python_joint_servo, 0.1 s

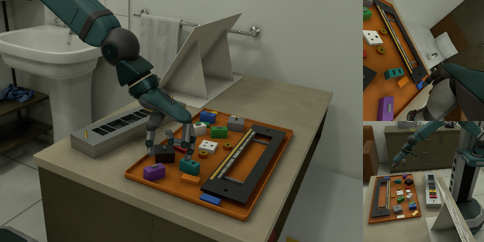R joints 85 44 79 18 -17, 124 -694 89, -18 -6 -98, 32 -95 0, 41, tips 15 8 124, 15 85 125, 7 44 74. Torso joints 559. Base. Camera -456 -1007 475, 81 41 -43, 47 -88 6
arm.servo_j([1.485, 0.771, 1.380, 0.319, -0.305])
arm.gripper.move(0.041)
arm.move_thumb(0.015, 0.008, 0.124)
arm.move_index(0.015, 0.085, 0.125)
arm.move_middle(0.007, 0.044, 0.074)
torso.move(0.559)
base.move(0.000, 0.000, 0.000)

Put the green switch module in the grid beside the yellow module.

arm.servo_j([1.428, 0.785, 1.348, 0.344, -0.291])
